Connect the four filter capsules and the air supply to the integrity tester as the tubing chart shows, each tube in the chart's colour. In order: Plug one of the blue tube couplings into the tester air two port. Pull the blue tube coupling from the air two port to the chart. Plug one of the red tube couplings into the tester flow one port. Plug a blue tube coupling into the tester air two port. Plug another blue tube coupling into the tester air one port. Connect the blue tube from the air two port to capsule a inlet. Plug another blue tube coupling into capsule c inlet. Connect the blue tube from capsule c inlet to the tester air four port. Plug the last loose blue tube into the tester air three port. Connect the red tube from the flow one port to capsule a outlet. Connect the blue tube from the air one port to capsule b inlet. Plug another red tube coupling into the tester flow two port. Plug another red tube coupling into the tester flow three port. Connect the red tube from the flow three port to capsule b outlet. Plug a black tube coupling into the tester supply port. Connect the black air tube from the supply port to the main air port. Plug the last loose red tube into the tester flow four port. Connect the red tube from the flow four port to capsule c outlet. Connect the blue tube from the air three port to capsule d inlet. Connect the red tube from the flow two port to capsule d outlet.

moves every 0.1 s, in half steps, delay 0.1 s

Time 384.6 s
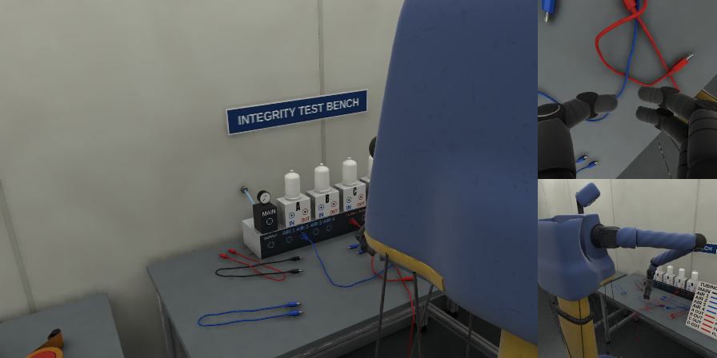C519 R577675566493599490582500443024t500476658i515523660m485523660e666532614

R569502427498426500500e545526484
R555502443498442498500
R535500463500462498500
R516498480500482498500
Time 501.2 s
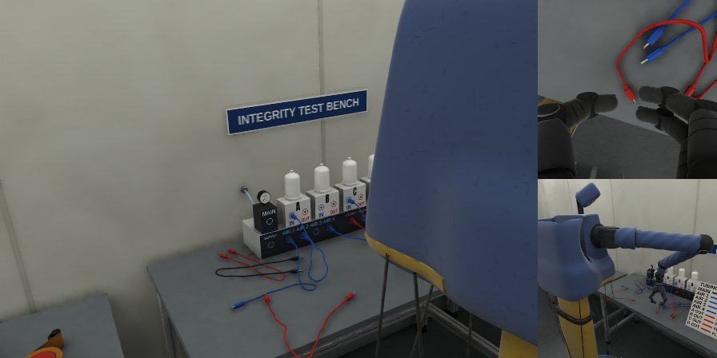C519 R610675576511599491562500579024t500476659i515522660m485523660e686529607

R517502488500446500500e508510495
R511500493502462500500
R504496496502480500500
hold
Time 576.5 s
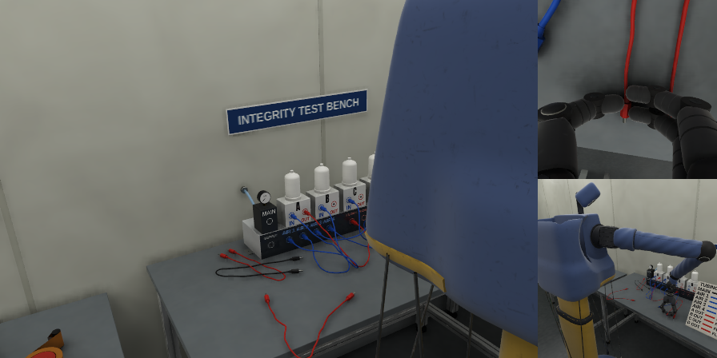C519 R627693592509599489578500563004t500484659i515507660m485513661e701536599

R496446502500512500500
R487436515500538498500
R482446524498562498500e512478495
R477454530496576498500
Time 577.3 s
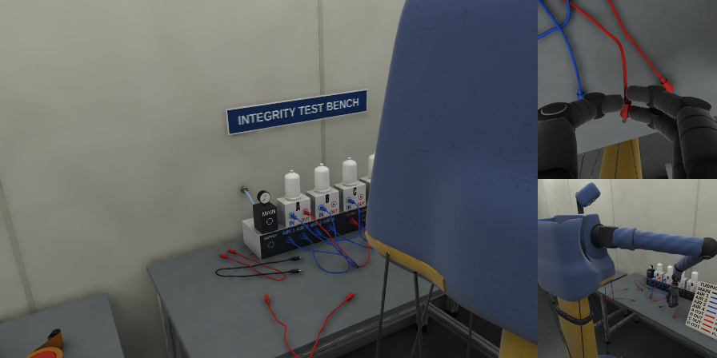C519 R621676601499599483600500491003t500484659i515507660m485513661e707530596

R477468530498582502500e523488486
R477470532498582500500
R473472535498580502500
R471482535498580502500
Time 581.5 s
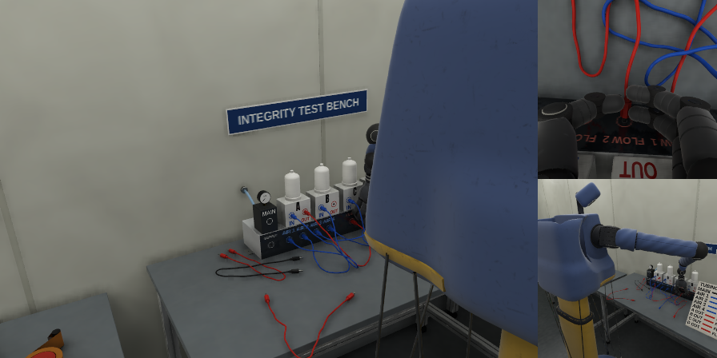C519 R584682652495599509413500451003t500485660i515507661m485513661e675542609

hold
hold
hold
R496496502
R495496507
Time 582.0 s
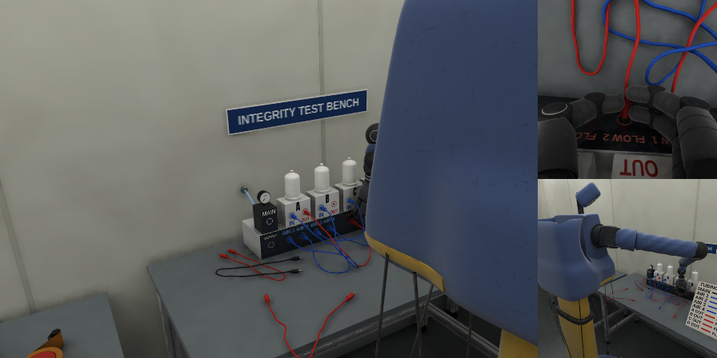C519 R584682653495599509413500451003t500485660i515507661m485513661e675542609

R493494511
R491494515
R490496517
R489496515
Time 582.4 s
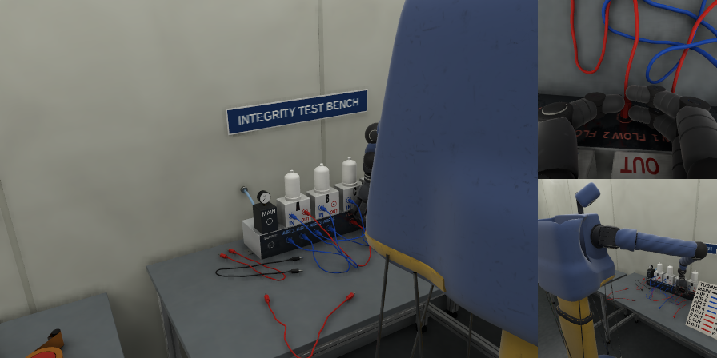C519 R584682654495599509413500451003t500485660i515507661m485513662e674543610

hold
R491496513
hold
hold
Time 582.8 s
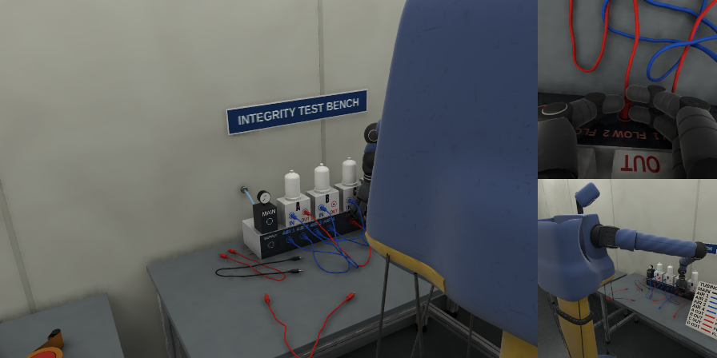C519 R583682655496600509413500451003t500485660i515507661m485513662e673543610

R496496502
R501496494
R503496492
hold
hold
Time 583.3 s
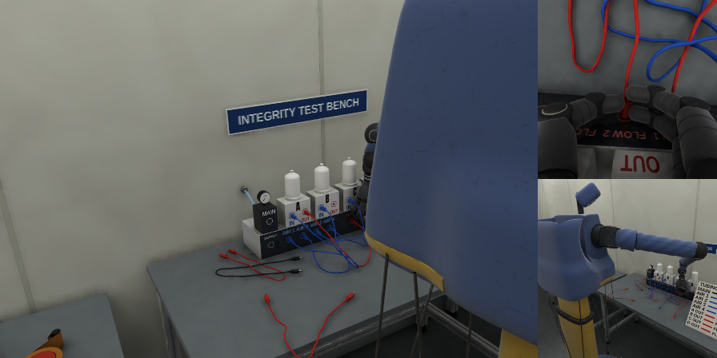C519 R583682655495599509413500451003t500485660i515507661m485513662e674543610

Rt500519487i500486490m500483489
R499496494t500509493i500496495m500492494
Rt500498499i500508499m500503498
Rt500494500i500513499m500507498
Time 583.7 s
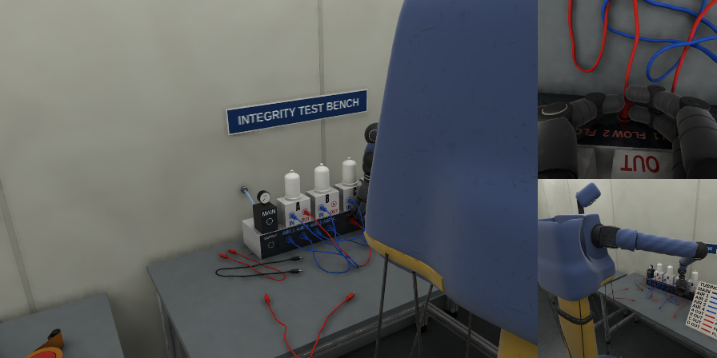C519 R583682654495599509413500451003t500485660i515507661m485513662e674543610

Rt500493500i500513500m500508499
Rt500494500i500508501
Rt500498499i500502500m500502500
hold
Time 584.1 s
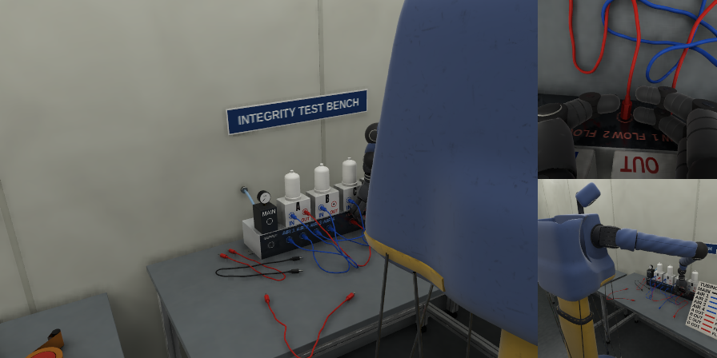C519 R584682654495599509413500451020t500478659i515520660m485520660e675543609

Rt500501500i500499500
hold
hold
R500494498
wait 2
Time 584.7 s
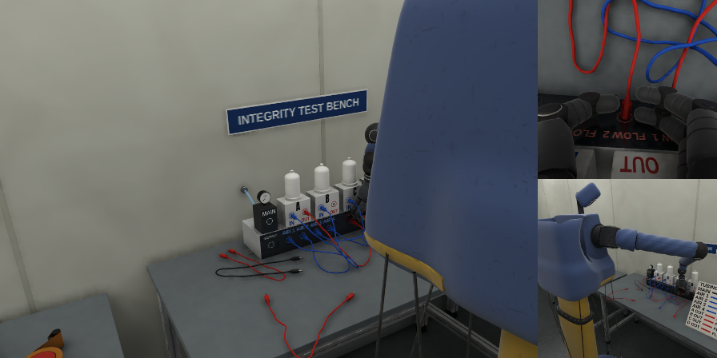C519 R584682654495599509413500451019t500478659i515520660m485520660e675543609

hold
R511490473t500497500i500503500m500502500
R523478448e539486488
R535452426500496502500t500498500e561472482
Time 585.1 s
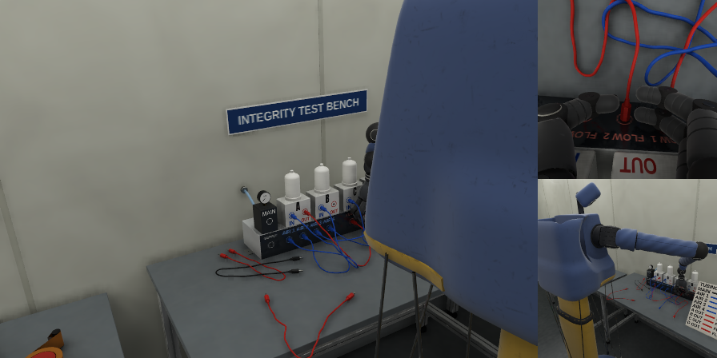C519 R585681651495599509413500451021t500477659i515521660m485521660e676542609

R536432414500492502500e572464477
R520438398502490500500e556474481
R495458384502490500500
R465484381500508500500
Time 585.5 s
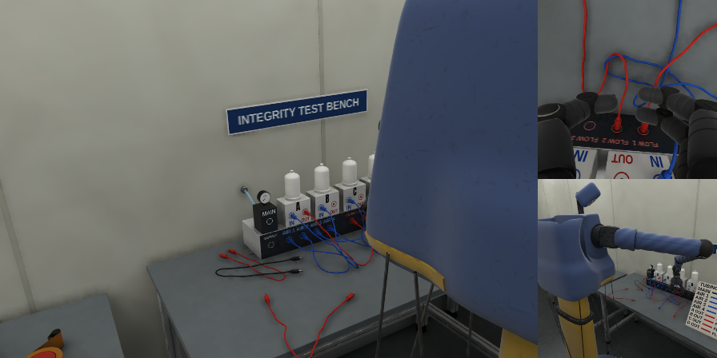C519 R591669632494599511415500447024t500476659i515523660m485522660e690536605

R447502380498528500500
R436510379498538500500e440532520
R438510377500542500500e426532523
R440508377500542500500e414536522
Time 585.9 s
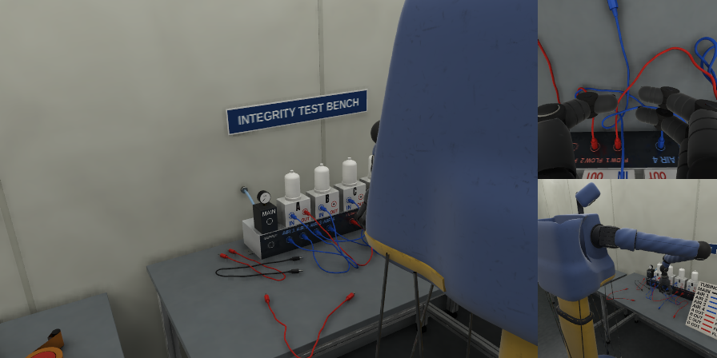C519 R580670608495599512407500464024t500476659i515523660m485522660e684540606

R442508377500542498500e406542523
R440506377500542498500e398544522
R440508379500542500500e389544517
R440508379500540498500
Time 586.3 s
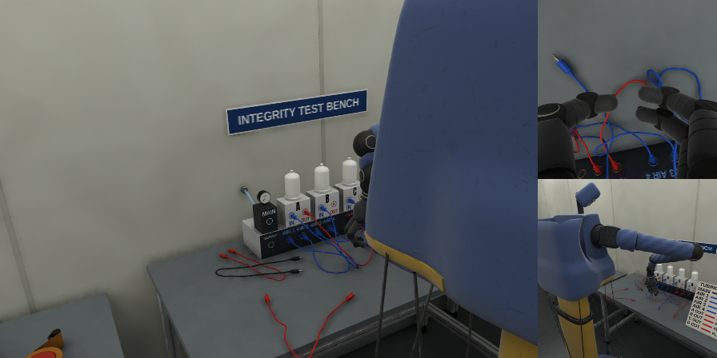C519 R568672583499599514400500494024t500476659i515523660m485522660e664548611

R440508377500542498500
R440508379500542498500
R440508379500542498500e355540492
R445506389500538498500e345504493
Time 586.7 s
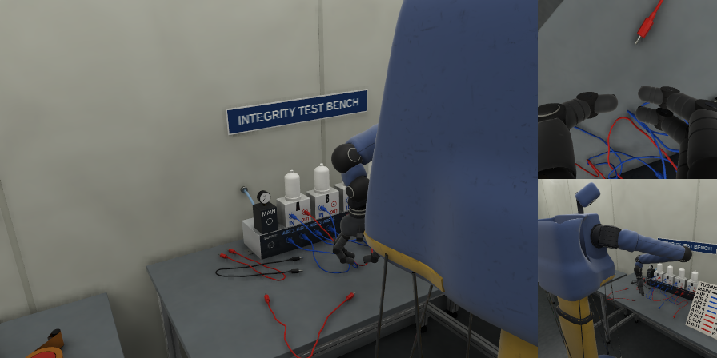C519 R556674558503599513403500524024t500476659i515523660m485522660e635559612

R451504402500534500500e343468493
R463502425500526500500e367452493
R475502448500518498500e407462493
R487500471e455478496
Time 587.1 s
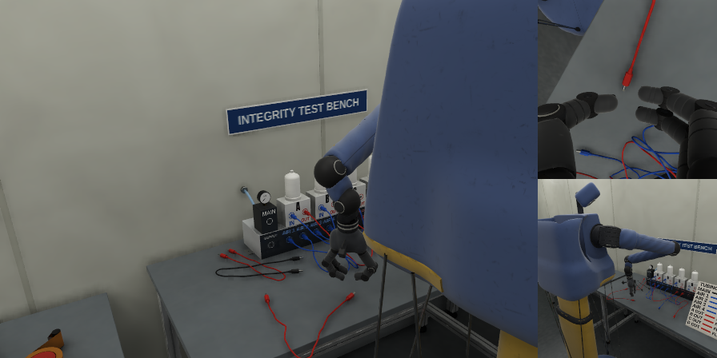C519 R547676540506599513410499545024t500476659i515523660m485522660e602555610

R497498488498504500500e494492501
hold
R502498500500500500500
R498500498
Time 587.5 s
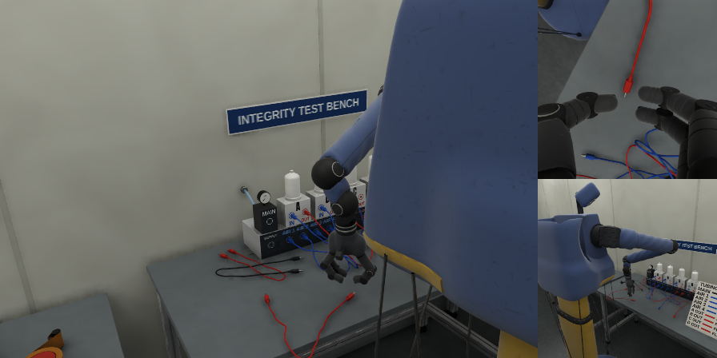C519 R546676538506599512412500547024t500476659i515523660m485522660e596553609

R496518498500506500500e496494500
R494540499500514500500e486494497
R496554500500516500500e491510495
R496560500500516500500e505530493
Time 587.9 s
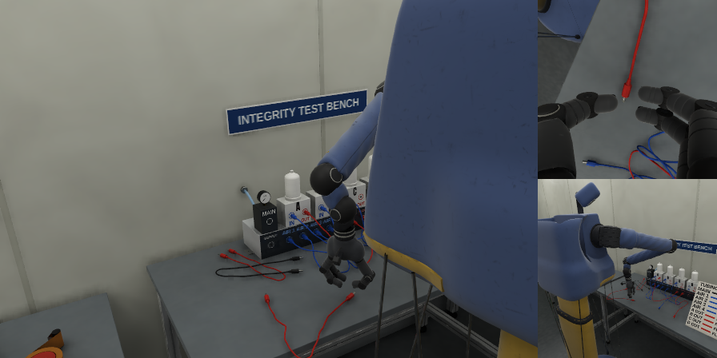C519 R545682538507599512415500553024t500476659i515523660m485522660e593552609

R498552500
R500538500
R502526496
R500516496
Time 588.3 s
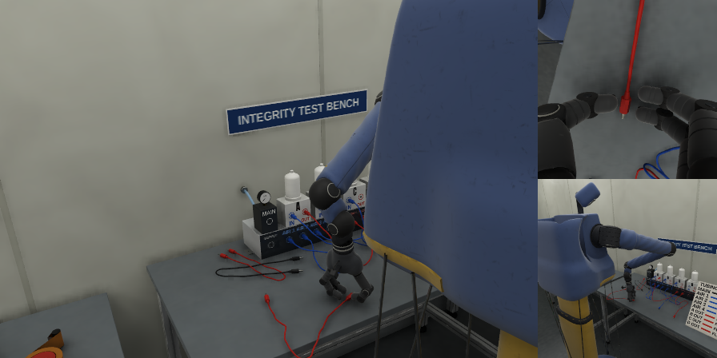C519 R545692538508599511418500557024t500476659i515523660m485522660e593558607

hold
R500500498500502500500
hold
R500500498500500500500i500501502
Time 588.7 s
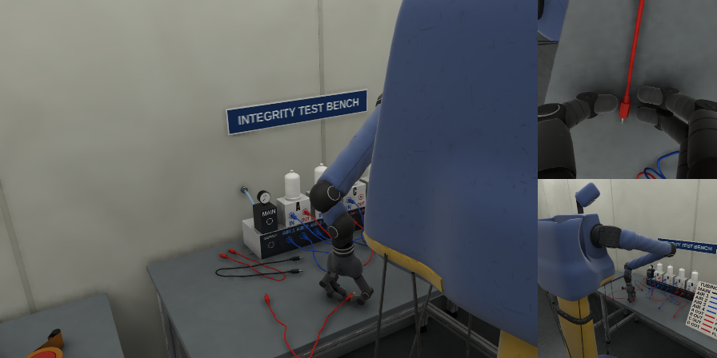C519 R545693539508599511418500558024t500476659i515522659m485522660e594560606

hold
hold
R502498498i500502503
R504498500i500503503
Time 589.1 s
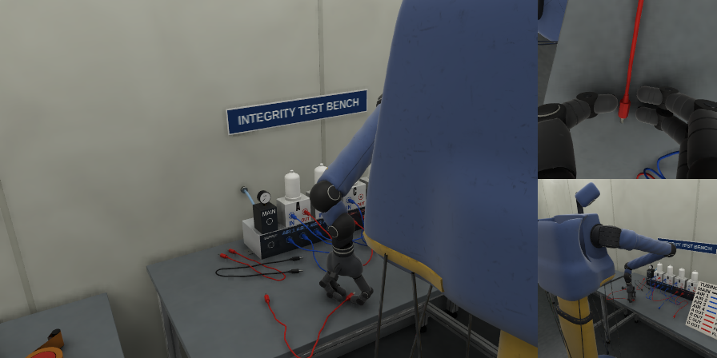C519 R545693539508599511418500558023t500476659i515521659m485522660e594560606

hold
R502502498
Ri500503502
hold
Ri500504503
hold
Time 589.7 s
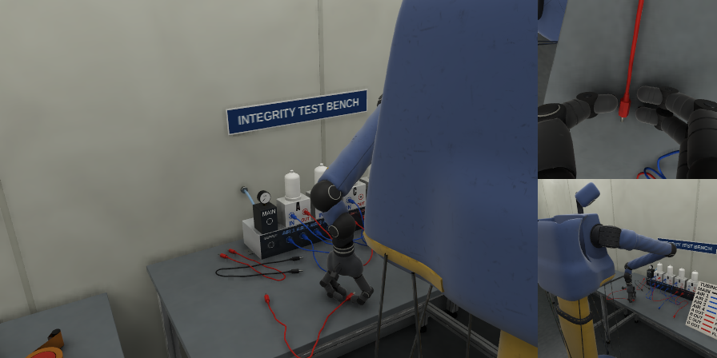C519 R545693539507599511418500558024t500476659i515521659m485522660e595560607

Rt500505500i500498502m500496500
Ri500496501m500495500
Rt500505500i500496501
Rt500504500i500496501m500495500
Ri500496501m500495500
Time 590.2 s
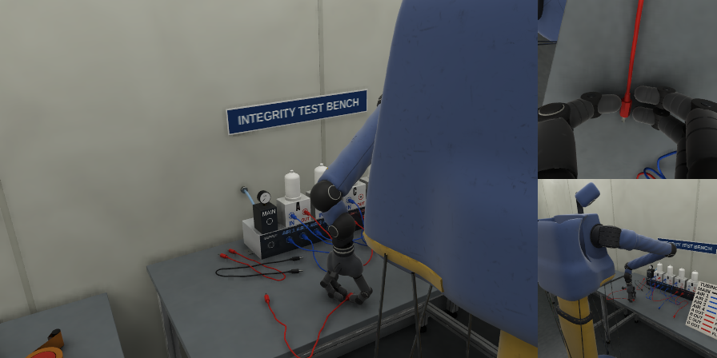C519 R545693539507599511418500558014t500481659i515518659m485518660e595560607

Rt500503500i500496501m500495500
Rt500500499i500496501m500495500
Rt500498500i500496501m500501500
Rt500503498i500499500m500497499
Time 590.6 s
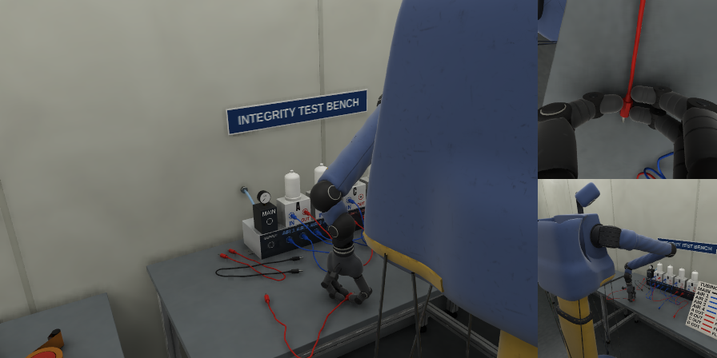C519 R545693539508599511418500558009t500482659i515513659m485513660e595560607

Rt500511494i500494497m500492495
Rt500518490i500489494m500486493
Rt500519488i500487492m500484491
Rt500518489i500486493
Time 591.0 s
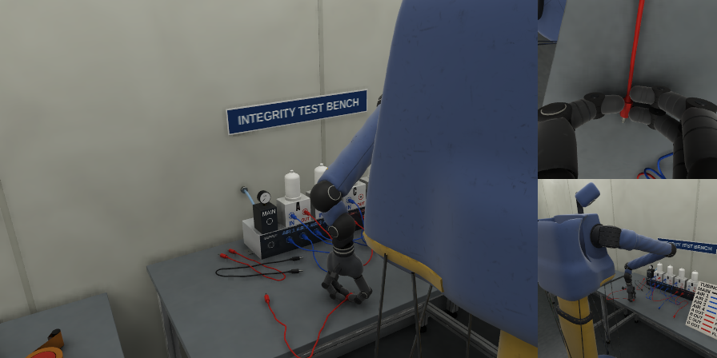C519 R545694539508599511418500558005t500485658i515512658m485513660e595560607

hold
Rt500516490i500488494m500485492
Rt500518488i500486493m500483491
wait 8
R504472500
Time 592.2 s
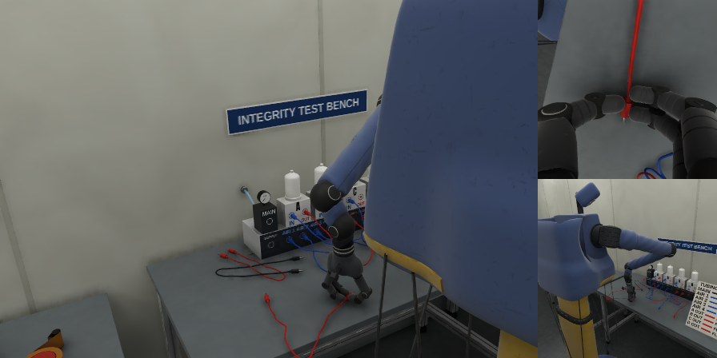C519 R545693539508599511418500558005t500485658i515511659m485513660e595560607

R513444505500496500500e512456517
R534422523500490500500t500517489i500487493m500484491
R560414541500482500500t500518489
R580414555500478500500t500519488i500486492m500483491
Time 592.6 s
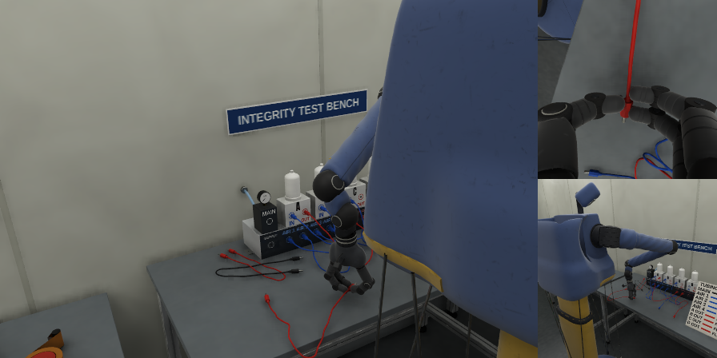C519 R549684541507599511416500555004t500485658i515511659m485513660e598552610

R588420560500476498500e630424536
R588428564500476498500e643424529
R587434566500476498500e654430518
R585444566500476498500e661440505
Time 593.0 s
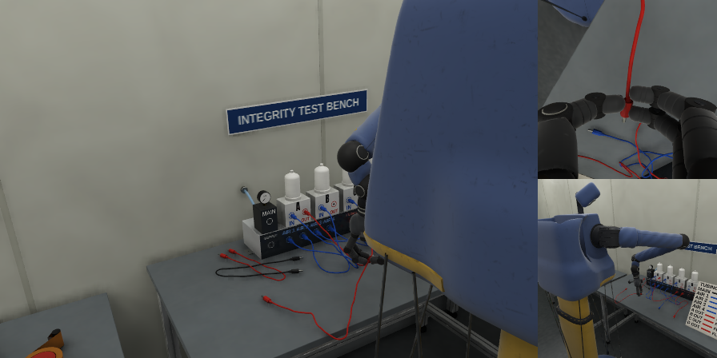C519 R566668553505599512408499540004t500485658i515511659m485513660e623536617

R583454567500478498500e666448494
R581462569500478500500e671454480
R581468569500480500500e668462468
R581474573500480498500e665470460
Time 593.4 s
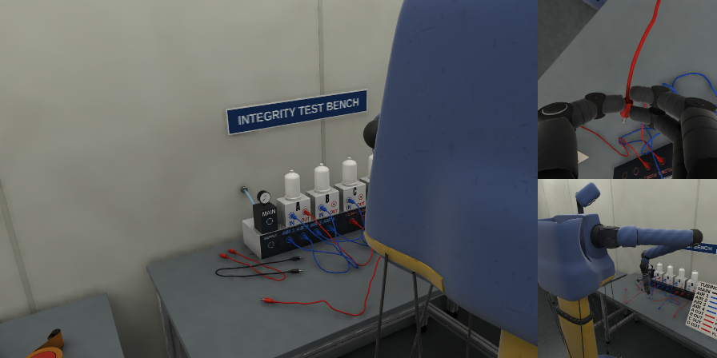C519 R583658568503599512403500524004t500486658i515511659m485513660e657525616

R578480579500478498500e660474447
R575484587500478500500e651478442
R570490600500474500500e635482439
R563498611500472500500e617496441
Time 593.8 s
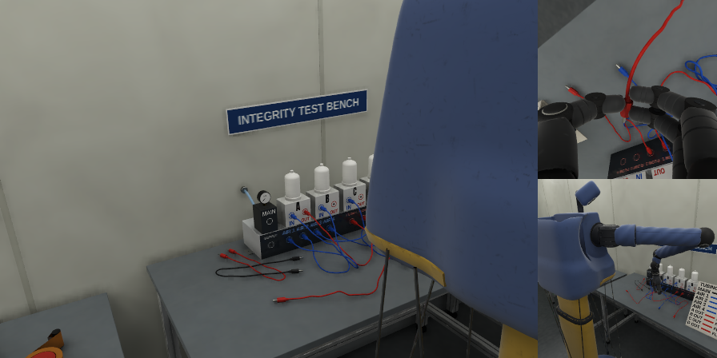C519 R600653585501599512400500509004t500486658i515511659m485513660e688519607

R544502620500470500500e578492458
R530516624500468500500e544498476
R514526625502466500500e513502493
R501538622502464500500e487504509
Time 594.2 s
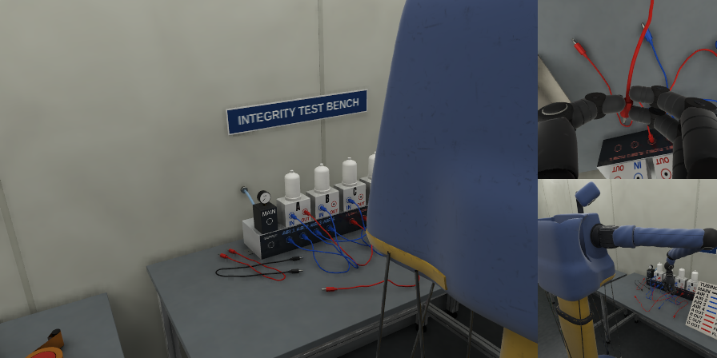C519 R610655610499599510401500487004t500486658i515511659m485513660e705517598

R489550616502462500500
R478560607502460500500
R472564591502464500500
R469560577502470500500
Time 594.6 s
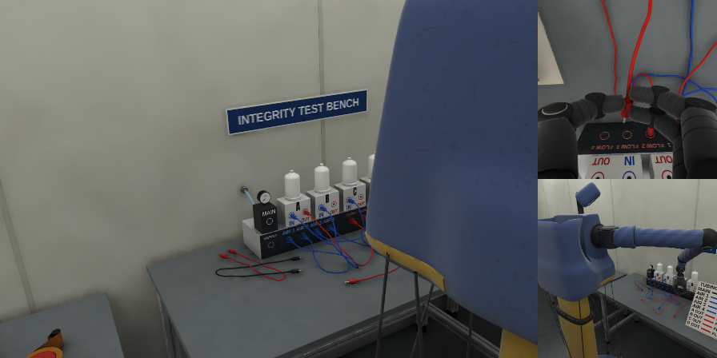C519 R609666635496600509408500461004t500486658i515511659m485513660e698519602

R470550563502478502500e446536523
R473538551502488502500e457540516
R476528538
R479520530502498500500
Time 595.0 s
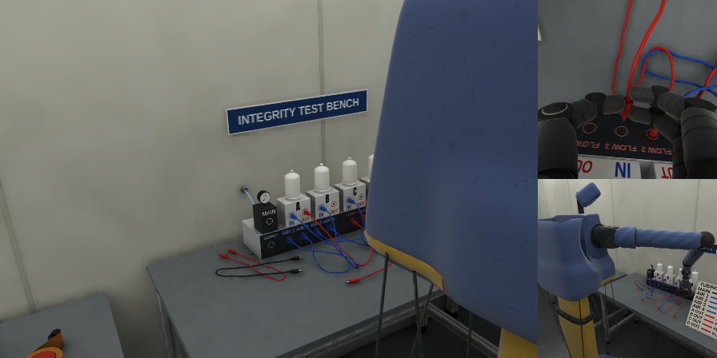C519 R603678650495600508416500446004t500486658i515511659m485513660e686526607

R485510515t500517489i500487493m500484491
Rt500514491i500489495m500486493
Rt500514492i500490495m500487493
R500496496
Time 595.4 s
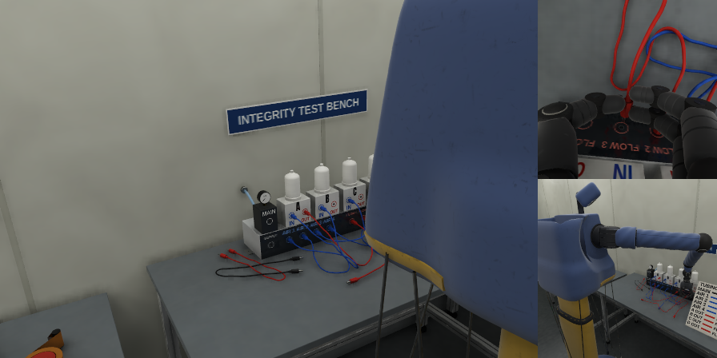C519 R600681655495600508416500445004t500485659i515511659m485513661e682528609

hold
hold
R497498510502498502500
R494500519
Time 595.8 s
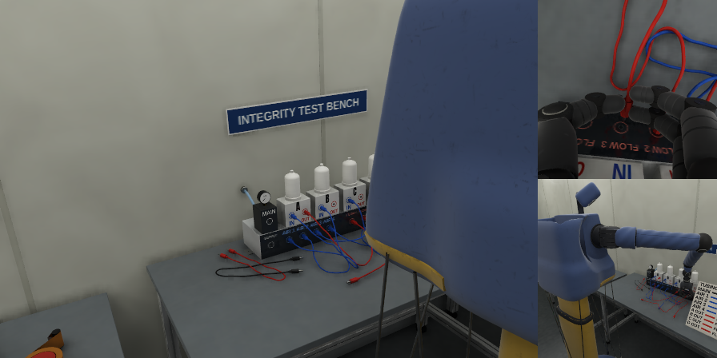C519 R600681655495600508416500445004t500485659i515512659m485513661e681528609

R494502517502498502500
R493502509
R496502504
R496500502
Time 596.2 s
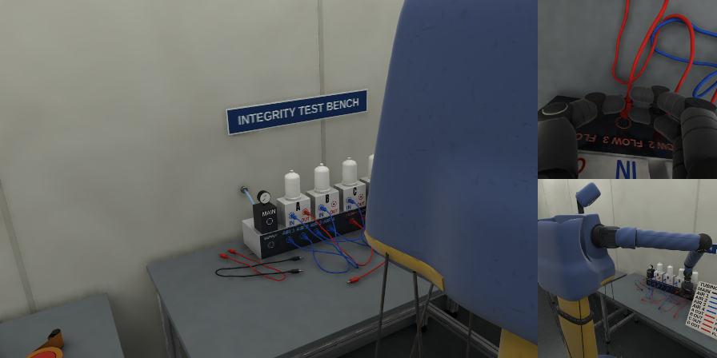C519 R599682658494599509417500444004t500485659i515512659m485513661e680529610

R496500502
R496500502
R498498502
R498496502
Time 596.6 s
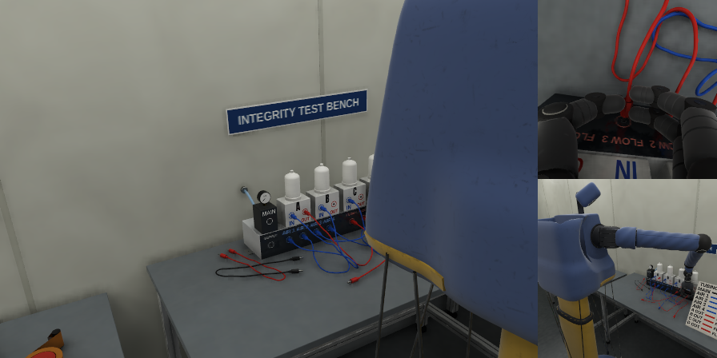C519 R598683659493599510417500444004t500485659i515512660m485513661e679530610

R496494504t500516490i500488493m500485492
Rt500515490
R498496502t500516490
Rt500517489i500486493m500484491
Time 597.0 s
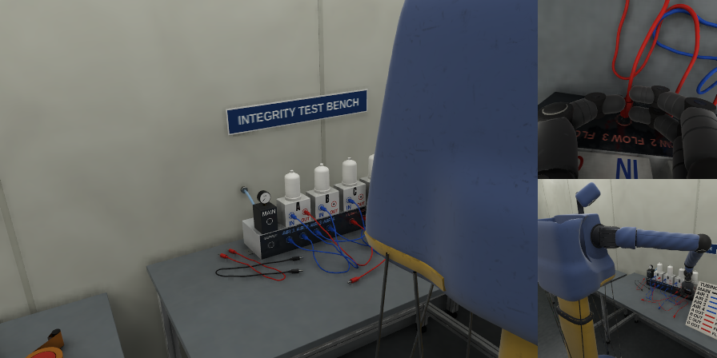C519 R598683660494599510417500444004t500485659i515512660m485513661e678530610

Rt500519487i500485491m500482490
hold
R498496500
R496496504
R495494507
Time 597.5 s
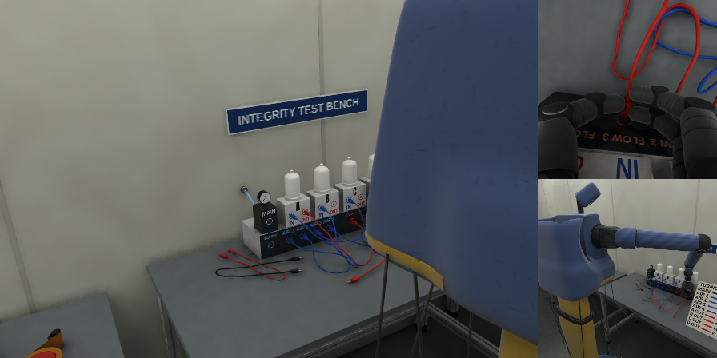C519 R598683660493599510417500444004t500486659i515511659m485513661e678530610

R493494509
R491496513
R489496515
R489494515
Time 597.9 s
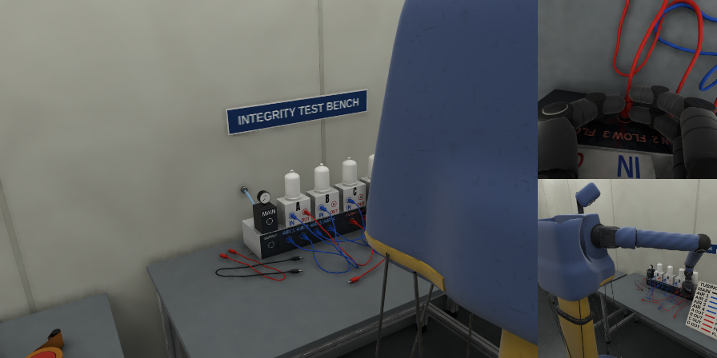C519 R597683662494599509417500444004t500486659i515511659m485513661e677530611

hold
hold
hold
R496494502
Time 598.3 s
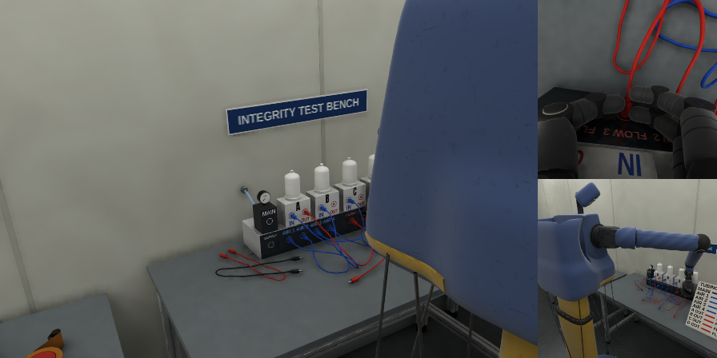C519 R597683662494599509417500444004t500486659i515511659m485513661e676530611

R499494494
R501494494
hold
Rt500516489i500488493m500484491
